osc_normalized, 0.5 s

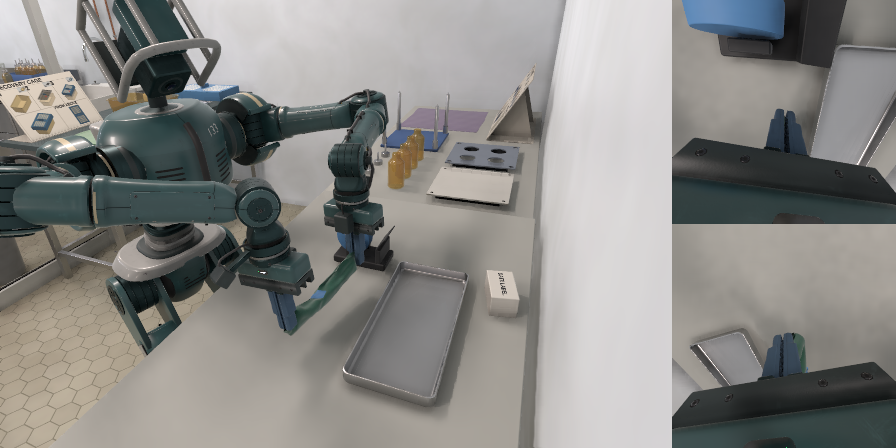R 512 -129 973, 13 3 -99, -98 -18 -13, 2. L 475 108 954, 6 0 -100, 99 10 6, 3. Base. Camera 933 -485 1440, -57 67 -48, 77 63 -5

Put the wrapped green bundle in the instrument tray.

[0.076, 0.047, 0.001, -0.002, -0.021, 0.010, 0.90, 0.059, 0.035, 0.003, 0.000, 0.002, 0.014, 0.89, 0.000, 0.000, 0.000]
